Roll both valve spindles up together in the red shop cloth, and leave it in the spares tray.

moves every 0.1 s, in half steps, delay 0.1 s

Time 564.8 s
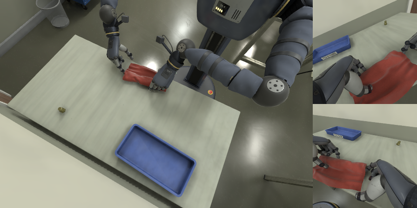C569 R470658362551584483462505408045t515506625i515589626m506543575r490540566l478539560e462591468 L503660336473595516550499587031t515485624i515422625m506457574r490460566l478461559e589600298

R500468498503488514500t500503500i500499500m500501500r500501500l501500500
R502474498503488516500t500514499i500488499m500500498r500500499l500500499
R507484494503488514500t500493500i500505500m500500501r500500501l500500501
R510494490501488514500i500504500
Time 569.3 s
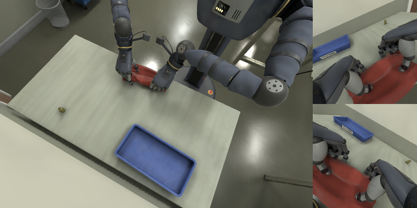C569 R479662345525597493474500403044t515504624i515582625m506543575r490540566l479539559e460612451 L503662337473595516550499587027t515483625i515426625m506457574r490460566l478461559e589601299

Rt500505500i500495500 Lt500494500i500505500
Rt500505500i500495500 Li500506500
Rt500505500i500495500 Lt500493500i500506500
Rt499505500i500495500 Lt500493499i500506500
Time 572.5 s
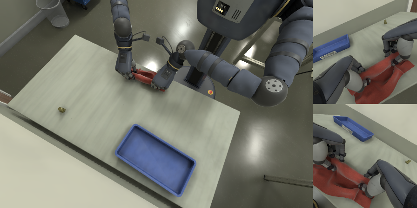C569 R479662345525597493474500403002t518530624i517550625m506544563r490542557l478542551e460612451 L503662337473595516550499587001t517466623i516445624m507455563r490457556l478458551e589601299

Ri507466480r499502499 Lt502469486
hold
Li506530484
Rt501535485i507466479
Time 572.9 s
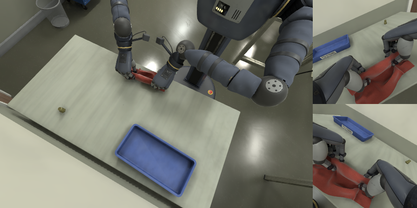C569 R479662345525597493474500403002t518530624i517550625m506545563r490543556l478542551e460612451 L503662337473595516550499587001t517466623i516445625m507455563r490457556l478458551e589601299

hold
Li506530483
Lt502468486
hold
hold
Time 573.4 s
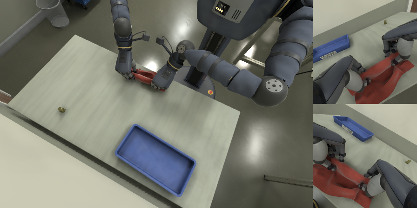C569 R479662345525597493474500403002t518531624i517550625m506545563r490543556l478542551e460612451 L503662337473595516550499587001t517466624i516445625m507455563r490457556l478458551e589601299

hold
Li506531483
hold
hold
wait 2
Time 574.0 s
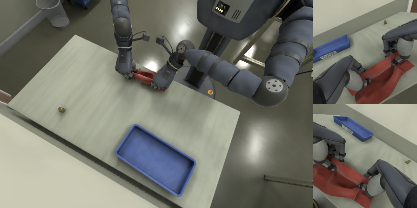C569 R479662345525597493474500403001t518531624i517550625m506545563r490543556l478542551e460612451 L503662337473595516550499587001t517467624i516445625m507455563r490457556l478458551e589601299

Lt502467485
hold
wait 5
R502500498
R502496498
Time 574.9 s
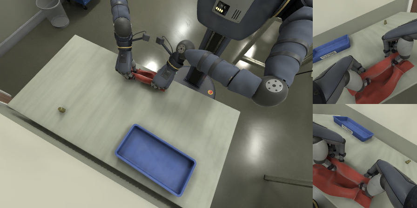C569 R479662345525597493474500403001t518531624i517550625m506545563r490543556l478542551e460612451 L503662337473595516550499587001t517467624i516445625m507455563r490457556l478458551e589601299

R502494498
R503490497
R503488497
R503488497
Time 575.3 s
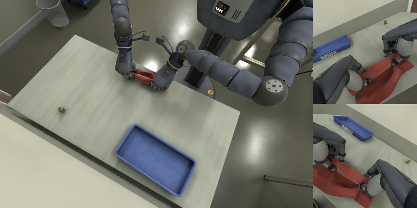C569 R479661345525597494474500404001t518532624i517551626m506545563r490543556l478542551e460612451 L503662337473595516550499587001t517467624i516446625m507455563r490457556l478458551e589601299

R502488498
R502488498
hold
hold
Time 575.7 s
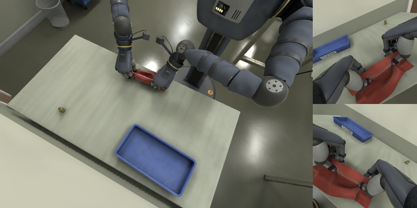C569 R479660345525597494474500404001t518532624i517551626m506545563r490543556l478542551e460611451 L503661337473595516550499587001t517467624i516446625m507455563r490457556l478458551e589601299

hold
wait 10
R503492497 L500504500
L498498500
R502490498 L498494498
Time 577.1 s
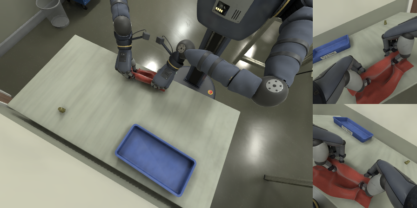C569 R479660345525597494474500404001t518532624i517551626m506545563r490543556l478542551e460611451 L503661337474595516550499587001t517467624i516445625m507455563r490457556l478458551e589600299

R502490498 L498490498
R502488498 L498486500i506531483
R502488500 L498484500
R502488498 L498484498
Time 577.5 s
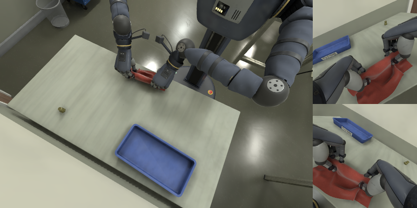C569 R479658345525597493474500404001t518533624i517551626m506545563r490543556l478542551e459611451 L503659336474595516550499587001t517466624i516445625m507455563r490457556l478458551e589599298

R502488498 L497484497t502467485i506532482
R501488496 L497486497
R501490496 L497486497
R501492496 L497488497
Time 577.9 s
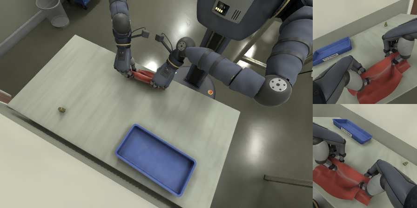C569 R478656344525597494474500404000t518533624i517551626m506545563r490543556l478542551e459611450 L502657335474595516550499587000t517465624i517445625m507455563r490457556l478458551e589597298

R501492496
hold
L498496500
hold
hold
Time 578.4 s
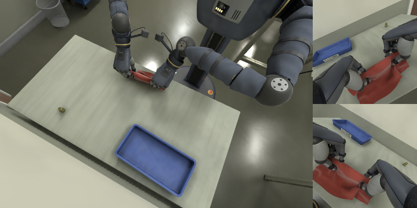C569 R478656344525597493474500404000t518533624i517551626m506545563r490543556l478542551e459611450 L502656335474595516550499587000t517465624i516445625m507455563r490457556l478458551e589597298

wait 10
R503486497498500500500 L500488498498502502500
R505476495496500501500 L501478496497502503500i507533482
R506470490494500501500 L500470492
R506470490 L502468489494500501500
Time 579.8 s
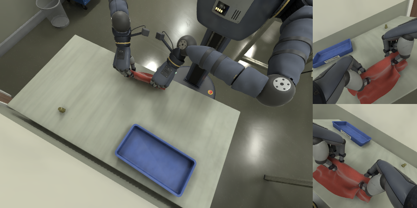C569 R478652343524597491473498404000t518533624i517551626m506545563r490543556l478542551e459610450 L502653334473595515550501586000t517465624i516445626m507455563r490457556l478458551e590595297

R506468489496502501500 L501466487495502503500t502467485
R507468486494502501500 L503466487495502503500i507533482
R509472484494502501500 L505470485495502503500
R510476481494502501500 L504476483495502503500t502466484i507534481
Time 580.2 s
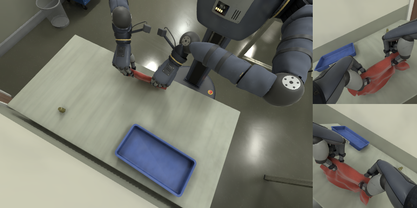C569 R479646340523597488472494404000t518533624i517551626m506545563r490543556l478542551e458610447 L503646331472595511551505586000t517465624i516445626m507455563r490457556l478458551e592591295

R510480479492502502500 L506480480495504503500
R511482477492502502500 L507482478495504503500
R513484475494502501500 L509486475494502501500
R515486474494502501500 L508486474494502501500
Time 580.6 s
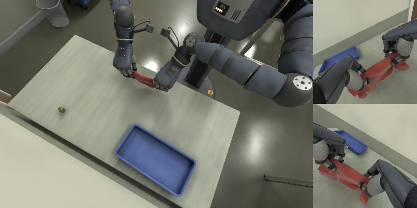C569 R481643335521596483470490405000t518533624i517551626m506545563r490543556l478542551e458613443 L505643326471595508553509585000t517465624i516445626m507455563r490457556l478458551e596588293

R514486472494502501500 L508486472493504504500
R514486470493502504500 L510486469493504504500
R515486468493502504500 L511486467495504503500
R517488466494502501500 L515488466495504503500
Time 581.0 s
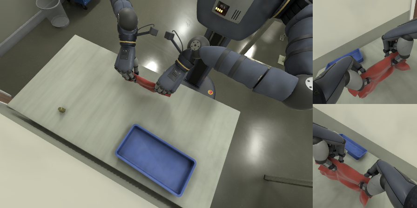C569 R483641328518596478469485406000t518533624i517551626m506545563r490543556l478542551e459616437 L507641319469595504554514583000t517465624i516445626m507455563r490457556l478458551e601586291

R518488463494502501500 L517488464493502504500
R518488461492504502500 L516488462493502504500
R518488461493504504500 L514488460495504503500
R520490461495504503500 L514490460495504503500
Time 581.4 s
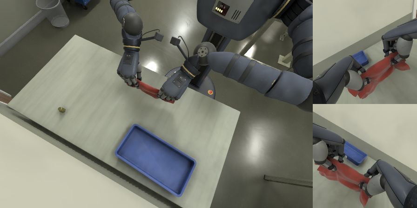C569 R487639320516595473467480408000t518533624i517551626m506545563r490543556l478542551e460621429 L510639310467594500556519581000t517465624i516445626m507455563r490457556l478458551e609584289

R522488460494502501500 L516492460495504503500
R522488460494502501500 L515494458495504503500
R522490460495502503500 L515492458495504503500
R522492458495504503500 L517492457497504503500
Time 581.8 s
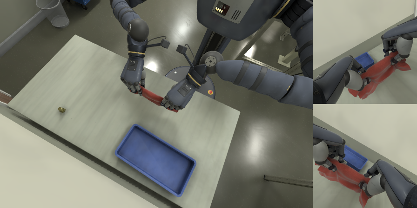C569 R491637311514594470465476409000t518533624i517551625m506545563r490543556l478542551e463624419 L514637300465594497557524578000t517465624i516445626m507455563r490457556l478458551e617583287

R522494460494504501500 L517494457497504503500
R522494462494502501500 L517496457495502503500
R520494463494502501500 L516496460495502503500
R518496461496502501500e512502462 L514496462497504503500
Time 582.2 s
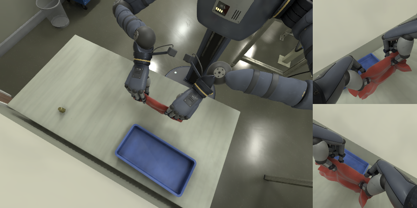C569 R495636303511593466463472411000t518533624i517551625m506545563r490543556l478542551e466627410 L518637291463593495559527576000t517465624i516445626m507455563r490457556l478458551e625583286

R518498463496502501500 L515496466
R519496465496502501500 L513498468496502501500
R518498469496502501500 L514498470496502501500
R515498474 L511496475
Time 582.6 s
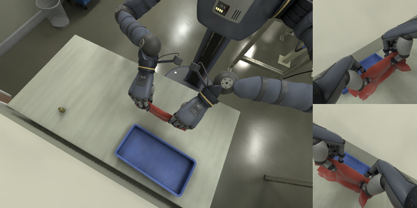C569 R498636295510593464462470413000t517533624i517551625m506545563r490543556l478542551e470627403 L521637283463593494560529574000t518465624i516445626m507455563r490457556l478458551e631583286

R511498485498500500500 L507498486498502502500
hold
L498498502500500500500
hold
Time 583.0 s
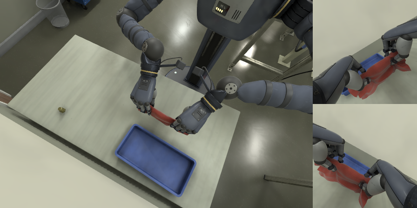C569 R499636293509593463462469413000t517533624i517551625m506545563r490543556l478542551e471628401 L522637281462592494560530574000t518465624i516445626m507455563r490457556l478458551e633583286

hold
hold
Li507534481
hold
L499498504
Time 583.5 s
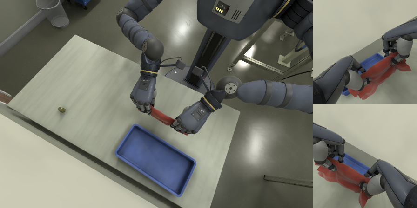C569 R499636293509593463462469413000t517533624i517551625m506545563r490543556l478542551e471628401 L522637281462592494560530574000t518465624i516445626m507455563r490457556l478458551e633583286

hold
R504496499 L500498500
R502496491498500500500 L498498492498500502500
R500494484495500503500 L498496484497500503500
R501494477495500503500 L498496480495502503500
R501494475495500503500 L499496476495502503500
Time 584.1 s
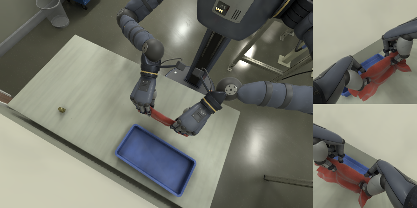C569 R499636291508592461462467414000t517533624i517551625m506545563r490543556l478542551e472628399 L521636279461592492560532573000t518465624i516445626m507455563r490457556l478458551e634583286

R502494473495500503500 L498496474495502503500
R502494471493500504500 L498494472495500503500
R499494469493500504500 L497494470495500503500
R497496468492500502500 L495494468493502504500
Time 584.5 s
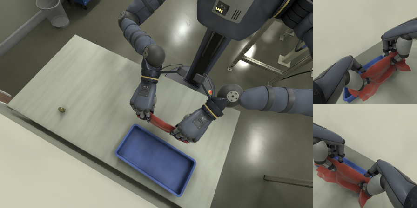C569 R498635284505590458462462415000t517533624i517551625m506545563r490543556l478542551e474628395 L521635272459590489560536572000t518465624i516445626m507455563r490457556l478458551e635584286

R496496464492502502500 L494496464493502504500i507534481
R496496464493502504500 L494498462493502504500e500498500
R496498464493500504500 L492498463493502506500
R494498462493500504500 L492498463493500506500
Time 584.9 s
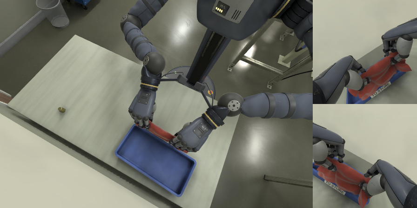C569 R497635276503588453462457418000t517533624i517551625m506545563r490543556l478542551e477628390 L520635264456589484560542568000t518465624i516446626m507455563r490457556l478458551e635585286

R491496461493500504500e511490477 L490498463493500504500
R491496461493500504500e509488477 L489498461495500503500i507534481
R489498459493500504500 L487498460493502504500
R489500459493500504500 L487502458493502504500
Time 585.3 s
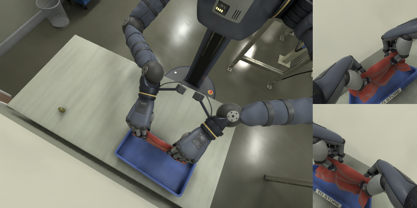C569 R495635267500586449463452420000t517533624i517551625m506545563r490543556l478542551e480627385 L517635255454587481559546566000t518465624i516446626m507455563r490457556l478458551e632586286

R489500457493500504500 L487502458493500506500
R489502457493500504500 L485504458493500506500i507534481e484530502
R489504459493500504500 L485504458493500504500e484540503
R489504461493500504500 L485506460495500503500e482538504
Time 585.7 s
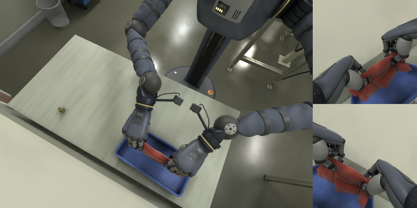C569 R492636258497583445464448422000t517533624i517550625m506545563r490543556l478542551e484625379 L514636245451584477558551564000t518465624i516446626m507455563r490457556l478458551e629592286

R490502465 L486506466495500503500t502466484i507534481e482530504
R491502469496500501500 L486506472e480524504
R493504477496500501500 L487506480498500502500e482516504
R495504485 L491506486
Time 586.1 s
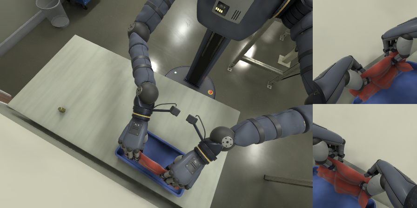C569 R489637250496582443465445424000t517533624i517550625m506545563r490543556l478542551e487624375 L511638237450583474557554562000t518465624i516447626m507455563r490457556l478458551e625597287

R497506488 L492510492
R498510490 L494514493i507534481
R498514492 L495516495e493524506
R499514494 L495514497
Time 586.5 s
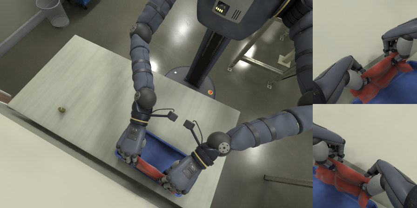C569 R488640247495581442465444425000t517533624i517550625m506545562r490543556l478542551e489623373 L510641234449582474557554562000t518464624i516448626m507455563r490457556l478458551e623600288

R499512496 L498514498t502465484
R502508498 L498510500
R502504502
R502498502 Lt501465483
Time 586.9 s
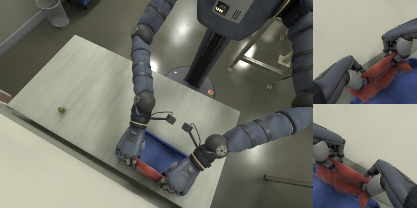C569 R487643246495581442465444425000t517533624i517550625m506545562r490543556l478542551e490624373 L509644234449582474556554562000t518464625i517449626m507455563r490457556l478458551e622602289

L500498502i507533481
hold
hold
hold
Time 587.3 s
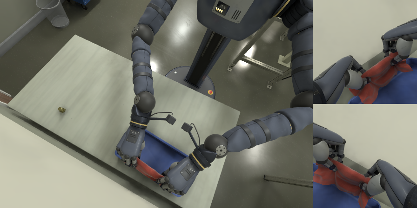C569 R487643246495581442465444425000t517533624i517550625m506545562r490543556l478542551e490624373 L509644234449582474556554562000t518464625i517449625m507455563r490457556l478458551e622602289

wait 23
Lt501470487i506529485
Lt499478491i504521490m500499499r500499499l500499499
Lt499480493i504519492
Lt499476491i504522490
Lt499480493i503518492
Lt499481493i503517493
